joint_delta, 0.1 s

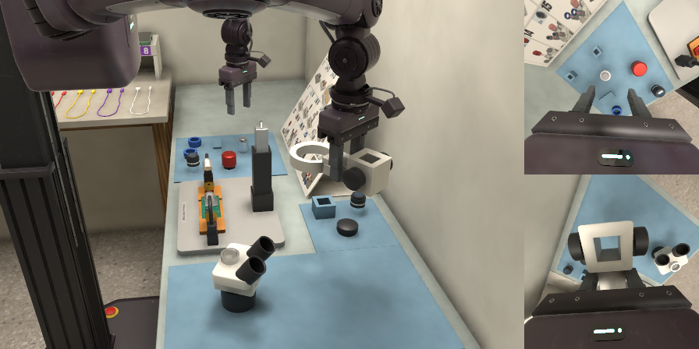R joints 106 44 -116 96 -73 9 15, 509 -234 238, 1 0 -100, -81 -59 -1, 44. L joints 90 74 -112 120 -70 -11 -91, 359 315 155, 0 0 -100, -70 -71 0, 60. Torso joints 769. Base. Camera 269 -968 655, 10 86 -49, 99 -12 -1

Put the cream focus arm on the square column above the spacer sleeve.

R529485499562498515482482 L500500500499500501500500 T499 B500500500
